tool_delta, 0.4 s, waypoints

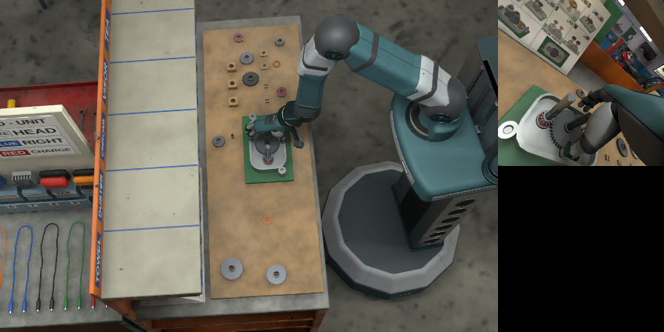R -20 1735 785, 0 100 0, -98 0 18, 78, tips 15 0 124, 24 92 126, 6 93 126. Camera 1827, -4 93 37, 100 4 0

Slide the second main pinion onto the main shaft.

R474501438500500507476t500513500i500488500m500485500
